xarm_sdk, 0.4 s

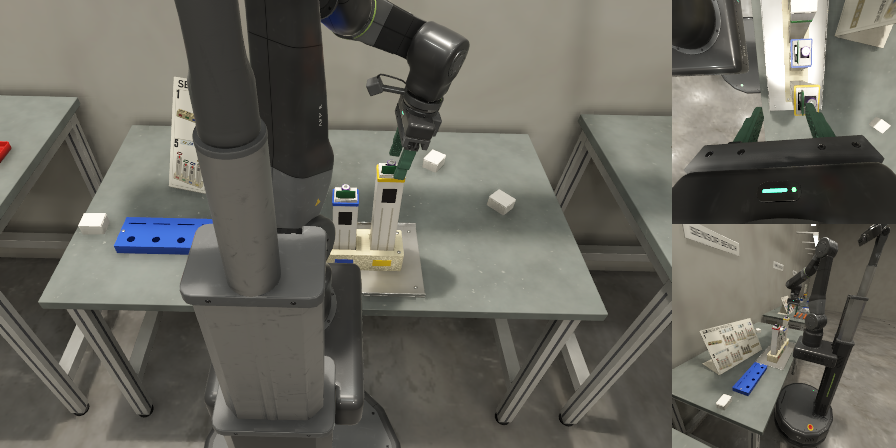R 282 -194 341, -1 19 -98, 100 5 0, 60. Base. Camera -457 -77 926, 70 0 -72, 2 -100 2
arm.set_servo_cartesian([282.4, -194.3, 341.0, -180.0, -11.2, 92.8])
arm.set_gripper_position(467)
base.move(0.0, 0.0, 0.0)

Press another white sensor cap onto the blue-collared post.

arm.set_servo_cartesian([379.3, -232.8, 330.5, -180.1, -8.6, 104.7])
arm.set_gripper_position(568)
base.move(-0.1, 0.0, 0.0)
